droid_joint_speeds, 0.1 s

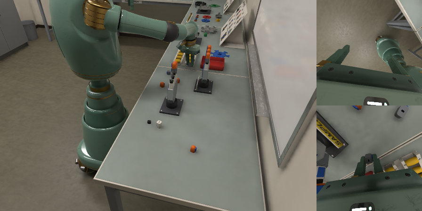R joints 78 7 -93 58 -135 92 171, 560 -62 71, 7 -8 -99, -57 81 -10, 21. L joints -33 80 58 128 151 -142 87, 293 438 304, 0 0 -100, 0 -100 0, 110. Torso joints 367. Base. Camera 45 -1212 711, 21 76 -61, 97 -26 0

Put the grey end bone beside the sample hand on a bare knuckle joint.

[0.16, 0.51, 0.13, 0.92, -0.16, 0.38, 0.08, 1.00, 0.00, 0.01, 0.00, 0.00, 0.00, 0.00, 0.00, 0.00, 0.000, 0.000, 0.000, 0.00]
